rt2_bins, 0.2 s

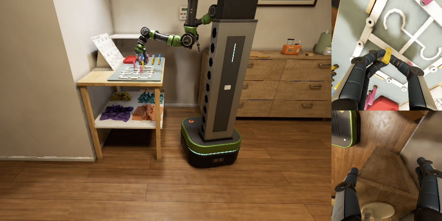R 617 -1 868, 2 -6 -100, 94 35 0, 126, tips 0 -75 146, 12 74 147, -12 74 147. L 227 575 830, 0 -10 -99, -31 94 -10, 0, tips 0 11 144, 12 -10 147, -12 -2 144. Base. Camera -1268 636 1188, 87 -15 -48, -17 -99 0

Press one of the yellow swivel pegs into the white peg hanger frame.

0 128 128 128 128 128 128 0 128 128 128 128 128 128 128 128 128 128 128 130 128 128 128 255 128 135 131 128 116 133 128 126 129 128 128 128
